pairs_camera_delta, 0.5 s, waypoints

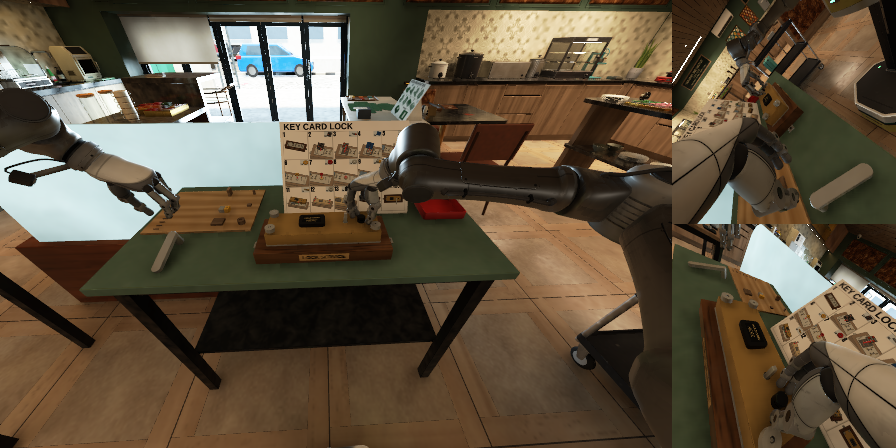R 69 -21 604, 0 79 62, -68 -45 58, 30, tips 15 28 134, 25 75 135, 6 74 135, -10 43 72. L -440 -32 555, -1 64 77, -100 3 -3, 35, tips 14 -25 134, 25 -76 135, 7 -76 135, -11 -44 71. Base. Camera 448, 0 -79 -62

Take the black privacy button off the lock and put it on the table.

R: position x=+0 y=+0 z=+0 rotation rx=-0.1 ry=+0.0 rz=+0.0 grip=+5 thumb thumb_x=-1 thumb_y=-6 thumb_z=+0 index index_x=+1 index_y=+0 index_z=+0 ring ring_x=+0 ring_y=+0 ring_z=+0 | L: position x=+184 y=-8 z=-15 rotation rx=-8.2 ry=+6.4 rz=+6.1 thumb thumb_x=+0 thumb_y=+0 thumb_z=+0 middle middle_x=+0 middle_y=+0 middle_z=+0 ring ring_x=+0 ring_y=+0 ring_z=+0 | base forward=+0 left=+0 turn_left=+0.0
